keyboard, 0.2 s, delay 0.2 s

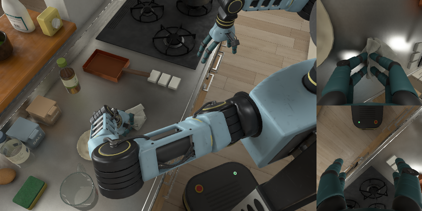R 222 690 700, 0 100 0, -93 0 -37, 112, tips 19 -66 131, 19 66 131, -19 66 131, -19 -66 131. L -127 866 488, 18 89 42, 34 -46 82, 3, tips 19 9 131, 19 -10 132, -19 -9 132, -19 10 131. Camera 895, 0 83 55, 100 0 0

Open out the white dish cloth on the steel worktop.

L> d8 r30 w18 k5 j2 x2
